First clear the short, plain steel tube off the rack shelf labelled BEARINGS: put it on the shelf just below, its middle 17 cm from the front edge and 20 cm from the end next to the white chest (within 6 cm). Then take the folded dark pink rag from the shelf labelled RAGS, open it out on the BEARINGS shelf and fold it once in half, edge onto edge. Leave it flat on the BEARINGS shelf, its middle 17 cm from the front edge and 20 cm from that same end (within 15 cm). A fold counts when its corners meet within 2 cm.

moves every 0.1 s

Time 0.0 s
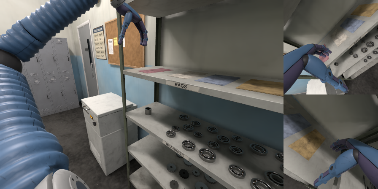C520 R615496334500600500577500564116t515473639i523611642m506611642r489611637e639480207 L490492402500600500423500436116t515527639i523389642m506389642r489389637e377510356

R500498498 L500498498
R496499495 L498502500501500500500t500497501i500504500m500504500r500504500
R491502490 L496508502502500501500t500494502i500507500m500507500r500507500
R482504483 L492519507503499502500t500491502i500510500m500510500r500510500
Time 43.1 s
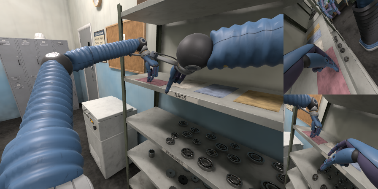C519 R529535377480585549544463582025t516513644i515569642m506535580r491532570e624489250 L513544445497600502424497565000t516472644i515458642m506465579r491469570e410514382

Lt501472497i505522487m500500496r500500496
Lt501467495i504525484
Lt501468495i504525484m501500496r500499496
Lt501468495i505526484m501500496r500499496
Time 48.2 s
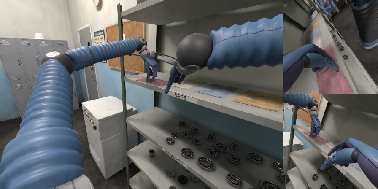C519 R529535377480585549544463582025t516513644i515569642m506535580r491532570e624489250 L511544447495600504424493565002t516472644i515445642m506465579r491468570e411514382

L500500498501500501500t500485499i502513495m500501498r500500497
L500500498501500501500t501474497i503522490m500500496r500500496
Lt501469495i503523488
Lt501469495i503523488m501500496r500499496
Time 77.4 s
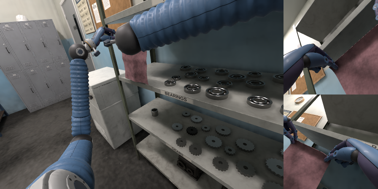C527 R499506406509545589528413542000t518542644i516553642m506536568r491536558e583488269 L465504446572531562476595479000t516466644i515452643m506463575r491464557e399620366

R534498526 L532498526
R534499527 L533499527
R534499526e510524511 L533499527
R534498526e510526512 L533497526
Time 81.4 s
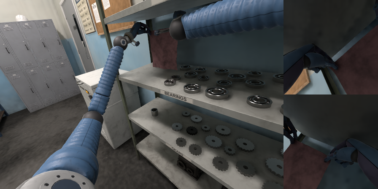C527 R546505446508545589528413541000t518542644i516553642m506536568r491536558e586500275 L512504486573531562477595480000t516466644i515452643m506463575r491464557e415597384

hold
hold
hold
hold
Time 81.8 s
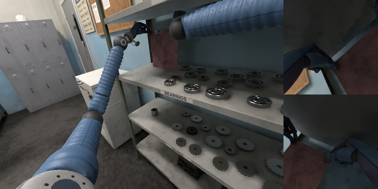C527 R546505446508545589528413541000t518542644i516553642m506536568r491536558e586500275 L512504486573531562477595480000t516466644i515452643m506463575r491464557e415597384

hold
hold
hold
hold
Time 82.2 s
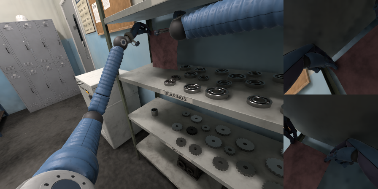C527 R546505446508545589528413541000t518542644i516553642m506536568r491536558e586500275 L512504486573531562477595480000t516466644i515452643m506463575r491464557e415597384

hold
hold
hold
hold
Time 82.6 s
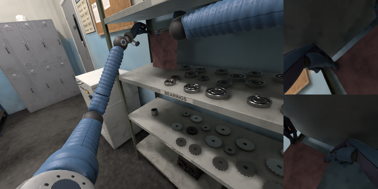C527 R546505446508545589528413541000t518542644i516553642m506536568r491536558e586500275 L512504486573531562477595480000t516466644i515452643m506463575r491464557e415597384

hold
hold
hold
hold
R498500495 L497499496500500501500
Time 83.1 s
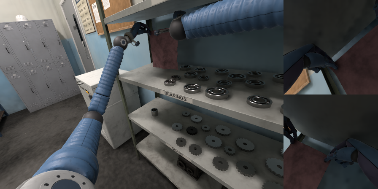C527 R546506446508545589528413541000t518542644i516553642m506536568r491536558e586500275 L512504486573531562477595480000t516466644i515452643m506463575r491464557e415597384

R495503493e494500503 L494502494499500502500
R490507489e493497502 L490506490497500504500
R486510486499500500500 L487509487496500506500
R484515485496500502500e503512505 L485514485495500507500
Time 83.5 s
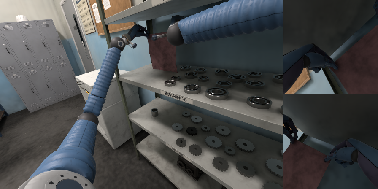C527 R541510442508546588529414542000t518542644i516553642m506536567r491536558e586498274 L508509482570538560470592476000t516466644i515452643m506463575r491464557e409597382

R484518485494500503500e510523507 L484518485494500507500
R484521485491500504500e509524508 L484521485494500507500
R484522485488500505500e506523509 L484523484494500507500
R483523484488500505500e505522508 L482524483495500506500
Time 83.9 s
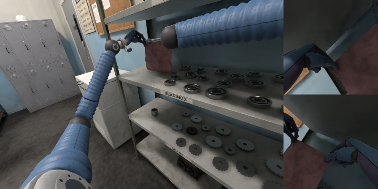C527 R535518437506555583533420551000t518542644i516553642m506536567r491536558e591504275 L500519476566549557462587468000t516466644i515452643m506463575r491464557e400598377

R501498498500500500500 L503494500501500499500
hold
L505488503
R500498498
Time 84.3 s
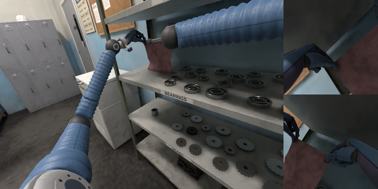C527 R535518437505555583533420551000t518542644i516553642m506536567r491536558e591504275 L502517477567547557464588469000t516466644i515452643m506463575r491464557e399597377

hold
R500497498 L500498498
hold
hold
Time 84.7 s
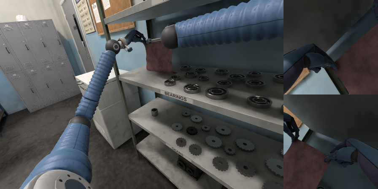C527 R535518437506555583533420551000t518542644i516553642m506536567r491536558e591504274 L502517477567547557464588470000t516466644i515452643m506463575r491464557e399598377

R500498498
hold
hold
hold
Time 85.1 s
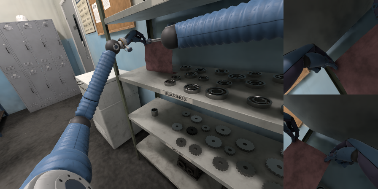C527 R535518437505555583533420551000t518542644i516553642m506536567r491536558e591504275 L502517477567547557464588470000t516466644i515452643m506463575r491464557e399598377

L500497498
hold
hold
hold
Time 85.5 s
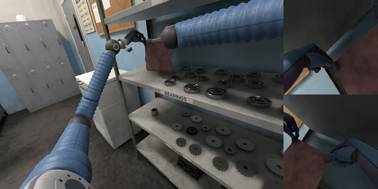C527 R535518437505555583533420551000t518542644i516553642m506536567r491536558e591504275 L502517477567547557464588470000t516466644i515452643m506463575r491464557e399598377

hold
hold
hold
hold
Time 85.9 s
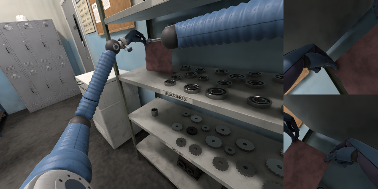C527 R535518437505555583533420551000t518542644i516553642m506536567r491536558e591504275 L502517477567547557464588470000t516466644i515452643m506463575r491464557e399598377

hold
hold
hold
hold
hold
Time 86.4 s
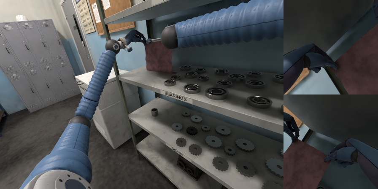C527 R535518437505555583533420551000t518542644i516553642m506536567r491536558e591504275 L502517477567547557464588470000t516466644i515452643m506463575r491464557e399598377

R499499497499502499500 L499498498500500501500
R496501496498505498500 L497500496499500501500
R492503494497508497500e483506512 L495503494498500502500
R489507493496510497500e485518516 L492507493498500502500
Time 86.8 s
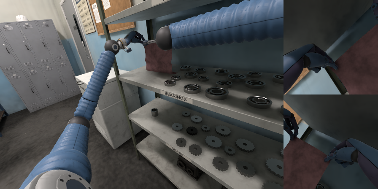C527 R534519436512557581534421551000t518542644i516553642m506536567r491536558e588503276 L501518476566549556462587468000t516466644i515452643m506463575r491464557e398598376

R488514491496510497500e487524518 L490512491498500503500
R487518489496508498500e490525516 L488518488497500503500
R484521486496505500500e494526514 L485520485497500503500
R483524484496503501500e497524511 L484524485498500503500
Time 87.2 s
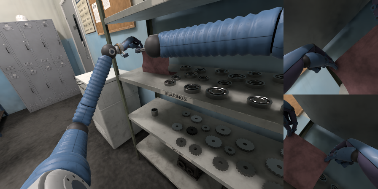C527 R528528432522562575538423552000t518543643i516553642m506536567r491536558e586512281 L495527472564554554459584465000t516466644i515452643m506463575r491464557e396604372

R484525484496502502500e496518509 L484525485498500503500
R483525485496501502500e496522510 L483525484498500503500
R483525485496501502500e497523509 L482525484497500503500
R483525484496501502500e496524510 L483525485497500503500
